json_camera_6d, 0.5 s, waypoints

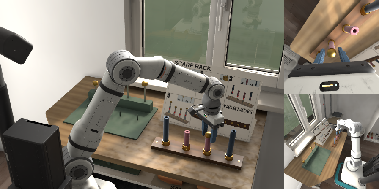R 268 168 1542, 2 86 51, -47 -45 76, 45. Base. Camera 1038, -1 -86 -51
{"arm": {"position": [0.268, 0.168, 1.542], "rotation": [-0.884, 0.253, -0.393, -0.468, -0.449, 0.762], "gripper": 0.045}, "base": [0.000, 0.000, 0.000]}

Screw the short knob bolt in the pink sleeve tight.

{"arm": {"position": [0.268, 0.168, 1.541], "rotation": [-0.450, 0.469, -0.760, -0.893, -0.222, 0.391], "gripper": 0.045}, "base": [0.000, 0.000, 0.000]}
